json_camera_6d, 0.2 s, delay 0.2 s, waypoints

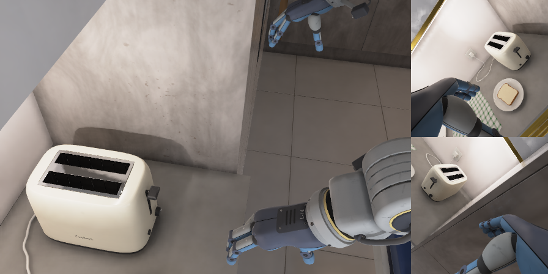R 195 -201 835, -1 70 71, -98 -15 13, 81, tips 13 -10 103, 18 89 104, 3 89 105, -11 90 102. L 90 155 528, -1 70 71, 98 15 -13, 81, tips 13 10 103, 18 -89 104, 3 -89 105, -11 -90 102. Camera 1765, 1 -70 -71
{"right": {"position": [0.195, -0.201, 0.835], "rotation": [-0.192, 0.699, -0.689, -0.981, -0.145, 0.126], "gripper": 0.081, "thumb": [0.013, -0.010, 0.103], "index": [0.018, 0.089, 0.104], "middle": [0.003, 0.089, 0.105], "ring": [-0.011, 0.090, 0.102]}, "left": {"position": [0.090, 0.155, 0.528], "rotation": [0.192, -0.698, 0.689, 0.981, 0.145, -0.127], "gripper": 0.081, "thumb": [0.013, 0.010, 0.103], "index": [0.018, -0.089, 0.104], "middle": [0.003, -0.089, 0.105], "ring": [-0.011, -0.090, 0.102]}}

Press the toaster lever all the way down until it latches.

{"right": {"position": [0.195, -0.201, 0.835], "rotation": [-0.192, 0.699, -0.689, -0.981, -0.145, 0.126], "gripper": 0.081, "thumb": [0.013, -0.010, 0.103], "index": [0.018, 0.089, 0.104], "middle": [0.003, 0.089, 0.105], "ring": [-0.011, 0.090, 0.102]}, "left": {"position": [0.090, 0.155, 0.528], "rotation": [0.192, -0.698, 0.689, 0.981, 0.145, -0.127], "gripper": 0.071, "thumb": [0.053, -0.025, 0.098], "index": [0.020, -0.104, 0.097], "middle": [0.003, -0.103, 0.103], "ring": [-0.011, -0.097, 0.100]}}
